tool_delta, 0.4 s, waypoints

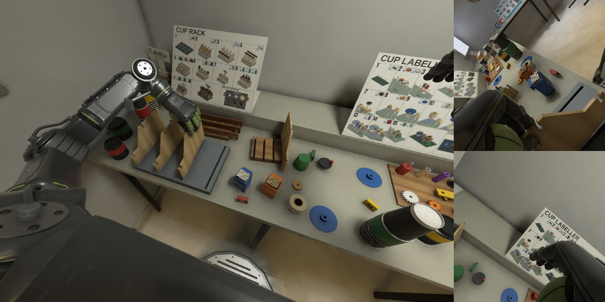R 382 174 267, 0 100 0, 34 0 94, 96, tips 15 -12 123, 21 106 124, 4 106 125, -13 107 122, -28 104 102. L -131 442 433, 16 99 4, -85 12 52, 0, tips 16 -40 124, 22 -56 126, 2 -52 125, -12 -50 121, -28 -51 109. Base. Head 20 52. Camera 606, 0 79 61, 100 0 0

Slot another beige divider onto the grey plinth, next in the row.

R500499500500500500500 L501501506500500500500t499465481i498525488m502511494r501504498l500499500 B500500500 E495499
